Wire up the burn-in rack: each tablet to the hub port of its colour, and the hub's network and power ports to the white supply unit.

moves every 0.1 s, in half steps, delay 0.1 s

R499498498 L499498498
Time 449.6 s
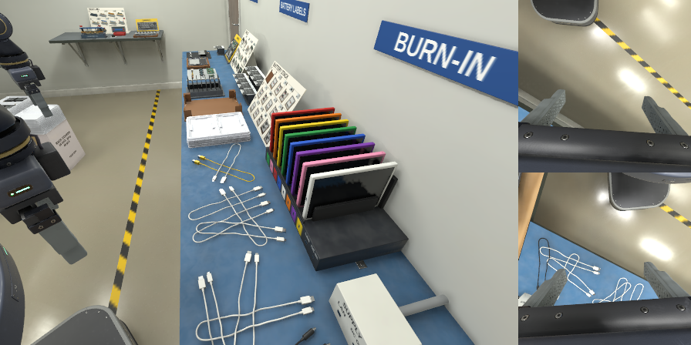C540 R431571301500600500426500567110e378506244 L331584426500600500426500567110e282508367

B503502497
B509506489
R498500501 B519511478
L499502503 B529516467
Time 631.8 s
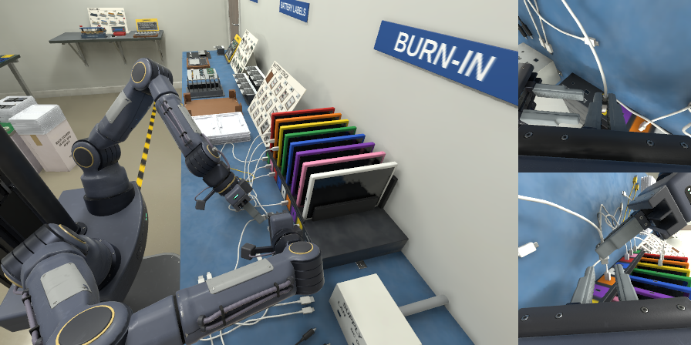C540 R509628352482551584488414550027e449591271 L504634358566571474479550584007e421559430

R497492495496510500500 L525486558529500508500e512514511
R495492496494510499500 L526486566531500508500
R493490497494510499500 L524486575533500507500
R492492495494512499503 L518488576530500507500
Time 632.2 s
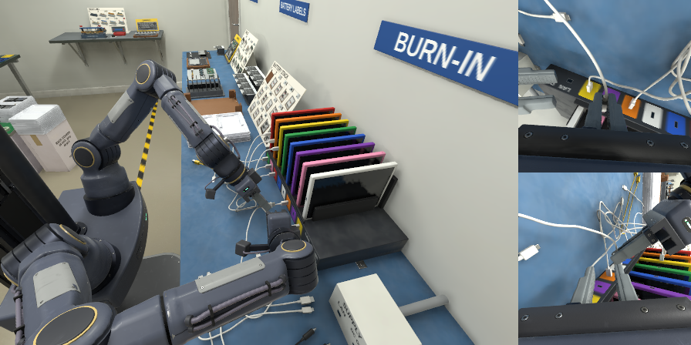C540 R509626351488554583492416553027e444586268 L510631371561579492477527593007e423561431

R494492494494512499500 L512492578525500505500
R495492496494512499500 L505496582520500506500
R495492496493512500500 L499500591519500504500
R493492497494510499503 L495502589517500504500e487496535
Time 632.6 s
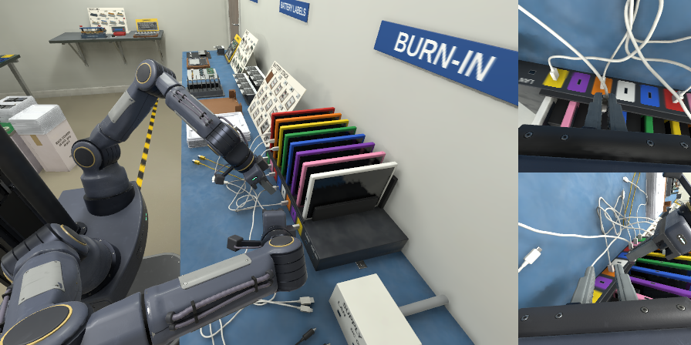C540 R508625350495557582496418557028e441582267 L512630386558582505476511597007e422561434

R493494497494510499497 L493504581514500503500
R494494499496508500500 L493510564
R494496499496508500500 L498518542503498501500
R496498498497506499500 L502528525
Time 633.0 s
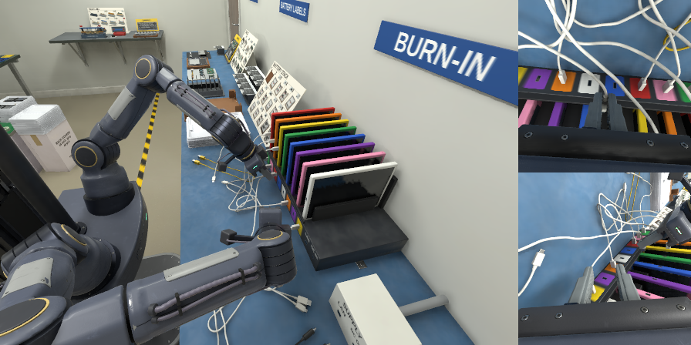C540 R507624349501560580500420560031e437577267 L512631403556582513477501597007e419560441

L503538515
R497496499500502500500 L502540511500502500500
L502534506
L500528504
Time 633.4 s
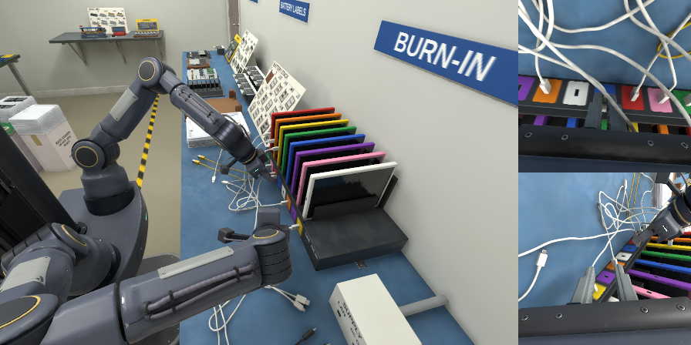C540 R507624349504561579502421561027e436576267 L513640407556582513477500597007e421563442

R498498501500500500503 L501522502
L501518502
L501514502
L500508500
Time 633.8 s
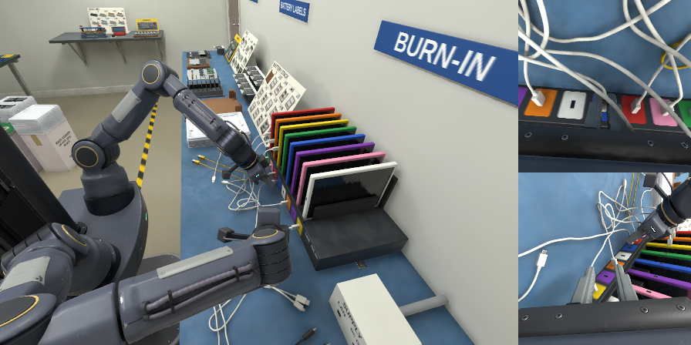C540 R507624349504561579502421561027e436576267 L513644407556582513477500597007e422564441

R497498502499500498503
R497498502499500498497
hold
hold
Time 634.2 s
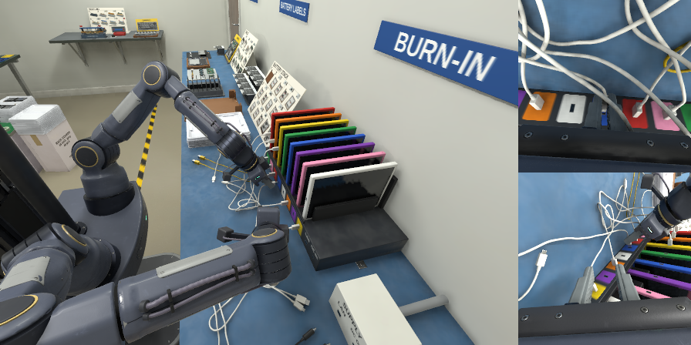C540 R507624349504561579502421561030e436575267 L514645407556582513477500597007e423564441

hold
hold
L499500503
L500500504
R498498501500500500503 L502500503
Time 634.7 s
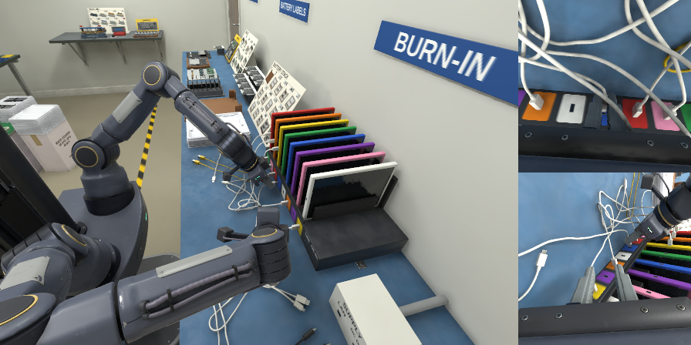C540 R507624349504561579502421561027e436575267 L514646407556582513477500597007e423565441

L502498503
L502498503
R497500502500500500497 L502498503
L503500501
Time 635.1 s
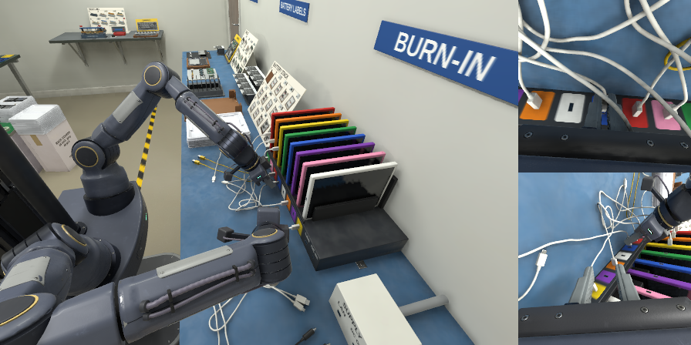C540 R507624349504561579502421561030e436575267 L515646408556582513477500597007e423565441

R498498501 L503500501e505510504
L504498502
L504496502
L505498504
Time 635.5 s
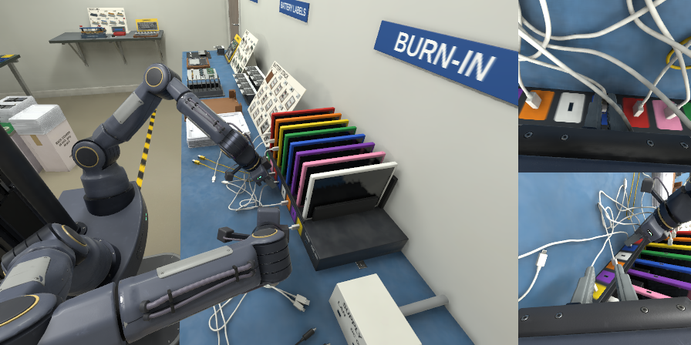C540 R507624349504561579502421561027e436576267 L515646408555582513476500597007e424566442

L507498503
L508498505
L508500505
R498500501500500500503 L508498505
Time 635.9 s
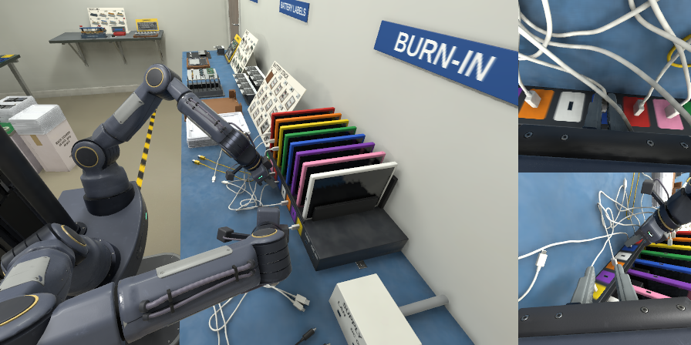C540 R507624349504561579502421561027e436576267 L516646408555582513476500597007e424567442

L510498505
R498498501 L512498504
R498498501500500500497 L512498504
L509498503
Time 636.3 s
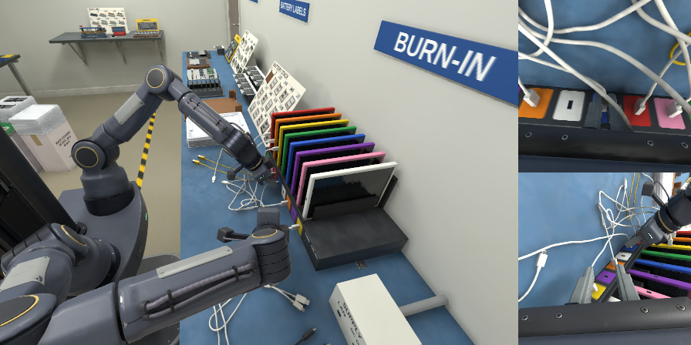C540 R507624349504561579502421561030e436576267 L517646408555583513476500597007e425567442

hold
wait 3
L504498502
L501498502
R498498501500500500503 L498498501
